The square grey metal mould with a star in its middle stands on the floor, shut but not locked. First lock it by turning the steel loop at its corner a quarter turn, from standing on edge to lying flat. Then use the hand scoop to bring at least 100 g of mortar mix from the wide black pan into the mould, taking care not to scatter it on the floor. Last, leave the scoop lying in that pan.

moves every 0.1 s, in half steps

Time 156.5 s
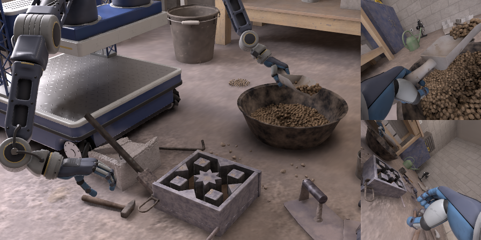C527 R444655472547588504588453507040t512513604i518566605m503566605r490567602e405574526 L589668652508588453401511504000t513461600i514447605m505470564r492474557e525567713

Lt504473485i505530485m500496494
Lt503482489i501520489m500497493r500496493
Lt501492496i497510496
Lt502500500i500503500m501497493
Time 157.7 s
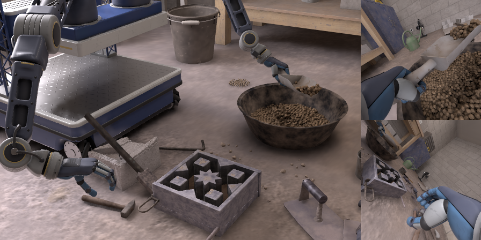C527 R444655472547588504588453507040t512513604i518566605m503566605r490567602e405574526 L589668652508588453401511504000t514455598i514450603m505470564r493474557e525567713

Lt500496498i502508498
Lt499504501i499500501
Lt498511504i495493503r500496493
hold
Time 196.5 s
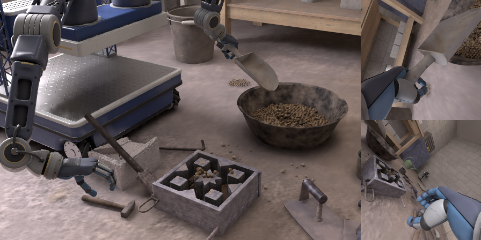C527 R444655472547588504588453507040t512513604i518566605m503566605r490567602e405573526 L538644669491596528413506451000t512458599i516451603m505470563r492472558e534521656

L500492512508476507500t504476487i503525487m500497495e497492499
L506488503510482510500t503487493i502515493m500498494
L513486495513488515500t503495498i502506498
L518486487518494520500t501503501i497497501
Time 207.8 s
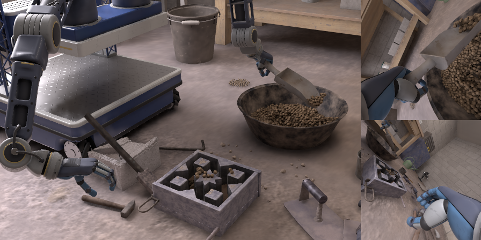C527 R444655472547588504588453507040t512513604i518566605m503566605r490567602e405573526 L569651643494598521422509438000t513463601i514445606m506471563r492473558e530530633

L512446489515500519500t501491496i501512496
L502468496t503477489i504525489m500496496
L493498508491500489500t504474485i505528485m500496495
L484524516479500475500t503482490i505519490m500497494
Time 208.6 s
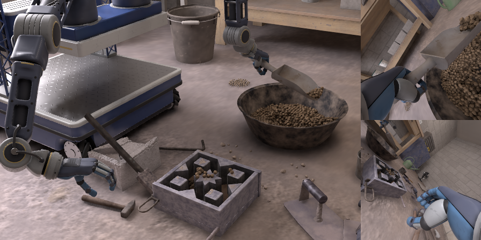C527 R444655472547588504588453507040t512513604i518566605m503566605r490567602e405573526 L567654645509599509423513437000t513459599i515449604m505470563r492473558e530531634

L498542501470500469500i499495502m500497495
L501540497472498468500t501492497i501511496m500496496
L507538492471500466500t503478489i504525488
L510536490472500468500t504474485i505528485m500496495
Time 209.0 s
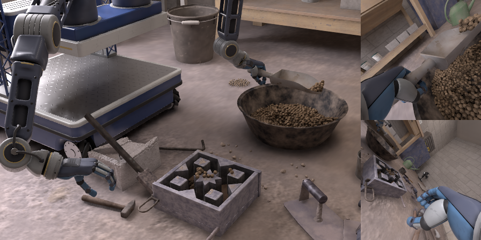C527 R444655472547588504588453507040t512513604i518566605m503566605r490567602e405573526 L568664644531595490426517434000t513458599i513451603m505470563r492473558e534544639

L511528491475500473500t503483490i505519491m500497494
L509520492481500479500t501492496i503511496
L506510494t500500499i501503500
Lt499508502i500495502m500497494
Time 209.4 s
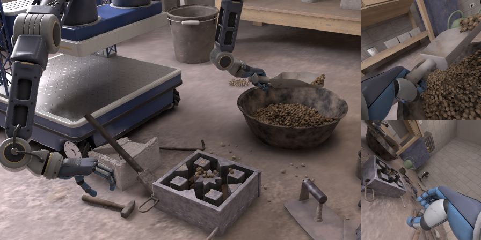C527 R444655472547588504588453507040t512513604i518566605m503566605r490567602e405573526 L570669641543588478429518432000t514457599i514450604m505470563r492473558e535553641

L500496500498500497500t499510503i499493503
Lt499508503i499495502m500496495r500496493
Lt501492497i502510496m500496496r500496494
Lt503478489i504525488
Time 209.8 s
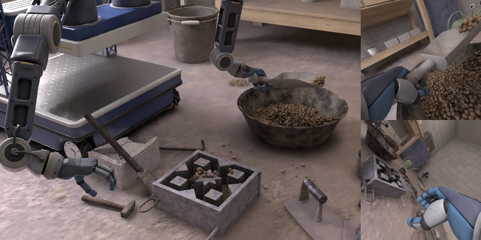C527 R444655472547588504588453507040t512513604i518566605m503566605r490567602e405573526 L570669641544587478429519432000t513464601i514445606m505470563r492473558e535554641

Lt504473485i505529484m500496495
Lt503482489i505520490m500497494r500496493
Lt501491495i503512495
Lt500499499i501504499
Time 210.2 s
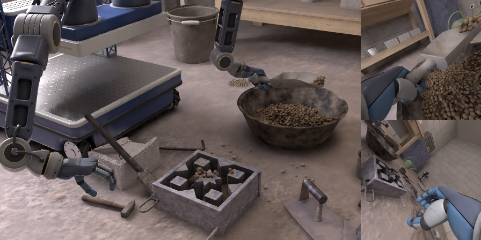C527 R444655472547588504588453507040t512513604i518566605m503566605r490567602e405573526 L570669641544587478429519432000t514455598i514451603m505470563r492473558e535554641

Lt499507502i500496502m500497493
Lt499510503i499493503
Lm500497495
Lt501495498i501508497m500496496r499496495
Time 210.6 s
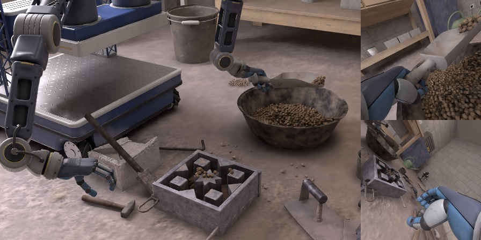C527 R444655472547588504588453507040t512513604i518566605m503566605r490567602e405573526 L570669641544587478429519432000t513464601i513443606m505471563r493473557e535554641

Lt503480491i504523490
Lt504474486i505529485r500496494
Lt503482490i501519490m500497494r500496493
Lt501492496i497509496m501497493
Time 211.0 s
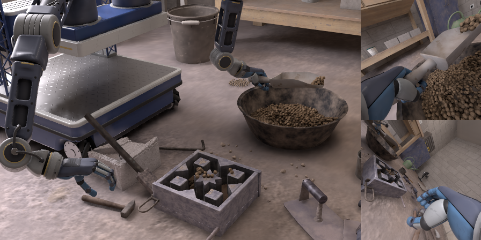C527 R444655472547588504588453507040t512513604i518566605m503566605r490567602e405573526 L570669641544587478429519432000t512455598i515452602m505470563r492473558e535554641

Lt502500500i500502500
Lt501508503i500495503
Lt500511503i499492503
Lt499509503i499494502m500496495
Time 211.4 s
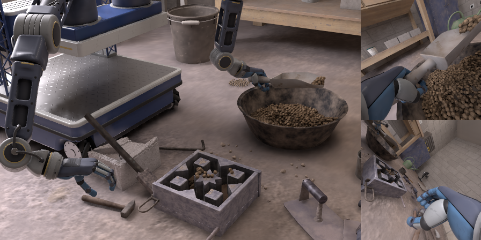C527 R444655472547588504588453507040t512513604i518566605m503566605r490567602e405573526 L570669641544587478429519432000t513459600i514447605m506471563r492473557e535554641

Lt500500501i500503499m500496496r500495495
Lt502484494i502518493m500496496
Lt504473485i505529485
Lt504476486i504526486m500497494r500496493
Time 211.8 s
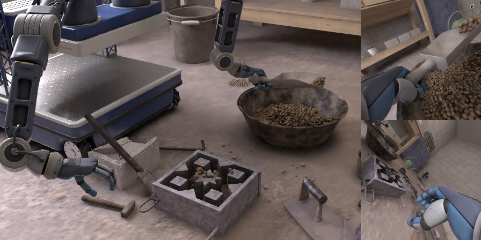C527 R444655472547588504588453507040t512513604i518566605m503566605r490567602e405573526 L570669641544587478429518432000t513457599i514451603m505470564r493472558e535554641

Lt502485491i503517492
Lt501494497i502510497
Lt500502500i501502500m500497493
Lt499510503i500493503
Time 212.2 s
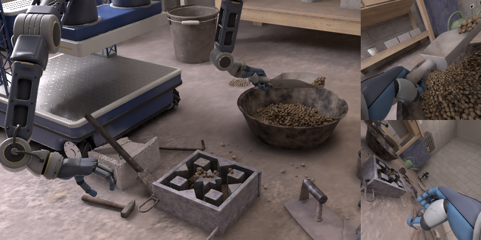C527 R444655472547588504588453507040t512513604i518566605m503566605r490567602e405573526 L570669641544587478429519432000t514457599i514450604m505470563r493473558e535554641

Lm500497494
Lm500496495
Lt501492497i501511496m500496496r499495495
Lt503478490i503525489
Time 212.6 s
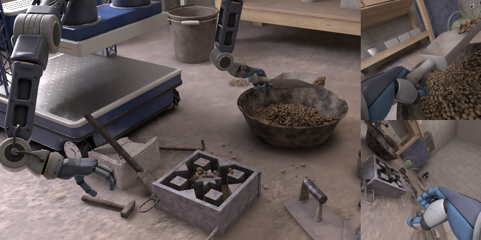C527 R444655472547588504588453507040t512513604i518566605m503566605r490567602e405573526 L570669641544587478429519432000t513463601i514445606m505470563r493473558e535554641

Lt504473485i505529484r499496494
Lt503481489i503521489m500497494r500496493
Lt502491495i501513495
Lt502499499i501504499
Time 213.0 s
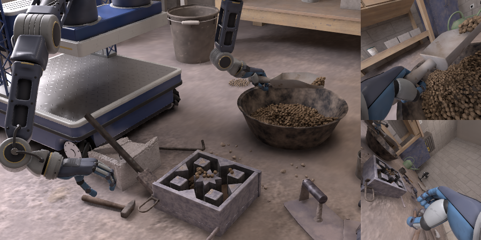C527 R444655472547588504588453507040t512513604i518566605m503566605r490567602e405573526 L570669641544587478429519432000t513455598i515451603m505470563r492473558e535554641

Lt500507502i499496502m501497493
Lt499510503i497492502
Li498494502m500496495
Lt500497499i500506498m500496496r500495495
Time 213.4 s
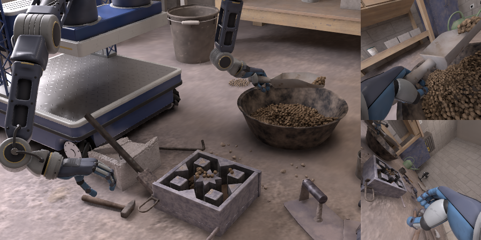C527 R444655472547588504588453507040t512513604i518566605m503566605r490567602e405573526 L570669641544587478429519432000t513464601i514443606m506471563r493473557e535554641

Lt502482492i503521491m500496496
Lt504473485i505530484m500496495r499496494
Lt503480488i503522488m500497494
Lt502489495i501513495
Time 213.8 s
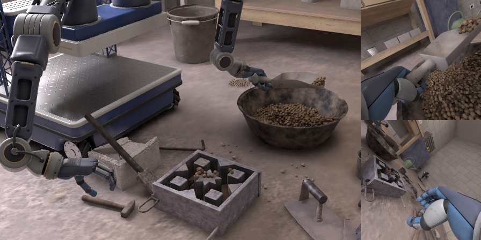C527 R444655472547588504588453507040t512513604i518566605m503566605r490567602e405573526 L570669641544587478429519432000t512455598i514451603m505470564r492473558e535554641

Lt501498499i501505499r500496493
Lt500506502i499497502
Lt500510503i498493503m500497493
Lm500497494
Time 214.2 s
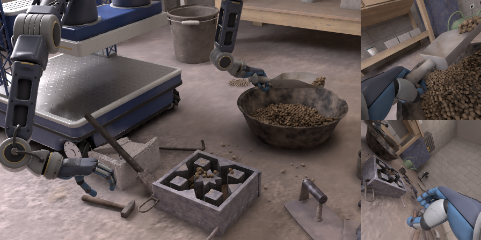C527 R444655472547588504588453507040t512513604i518566605m503566605r490567602e405573526 L570669641544587478429519432000t513461600i514446605m505471563r492473558e535554641

Lt500503501i500499500m500496496r500496494
Lt501487495i502515494r500495495
Lt503475488i504527487
Lt504475486i504527486m500497494r500496493
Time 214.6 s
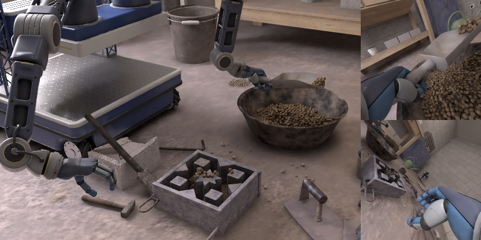C527 R444655472547588504588453507040t512513604i518566605m503566605r490567602e405573526 L570669641544587478429518432000t513457599i514451603m505470564r492472558e535554641

Lt502485492i503518492
Lt501493496i502510496
Lt500502500i501502500m500497493
Lt499510503i500494503
